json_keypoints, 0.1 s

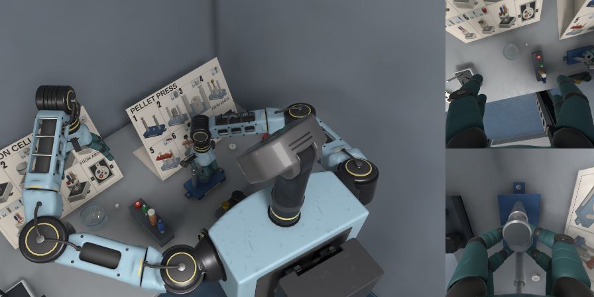R 504 -21 72, 0 -1 -100, 97 26 0, 14, tips 20 -14 129, 19 16 130, -19 14 129, -19 -15 129. L 488 333 361, 0 0 -100, 0 -100 0, 112, tips 19 66 131, 19 -66 131, -19 -66 131, -19 66 131. Base. Camera -254 312 1165, 57 -31 -76, -48 -88 0
{"right": {"points": [504.5, -20.1, 191.9, 487.7, -25.2, 72.0, 520.5, -16.4, 71.8], "thumb": [19.8, -14.3, 128.8], "index": [18.6, 15.9, 129.5], "middle": [-18.6, 14.0, 129.1], "ring": [-18.6, -14.7, 129.0]}, "left": {"points": [488.3, 333.4, 481.0, 488.1, 267.4, 361.1, 488.0, 399.1, 360.9], "thumb": [18.6, 66.1, 131.0], "index": [18.6, -66.1, 131.0], "middle": [-18.6, -66.1, 131.0], "ring": [-18.6, 66.1, 131.0]}, "base": [0.0, 0.0, 0.000]}

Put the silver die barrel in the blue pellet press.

{"right": {"points": [504.9, -20.7, 188.3, 495.0, -23.3, 68.3, 514.5, -18.1, 68.3], "thumb": [17.8, 7.8, 117.7], "index": [20.6, -22.1, 102.5], "middle": [-15.6, -22.0, 104.1], "ring": [-16.6, 22.1, 102.3]}, "left": {"points": [487.9, 333.8, 480.9, 487.7, 267.8, 361.0, 487.7, 399.5, 360.9]}, "base": [0.0, 0.1, 0.000]}
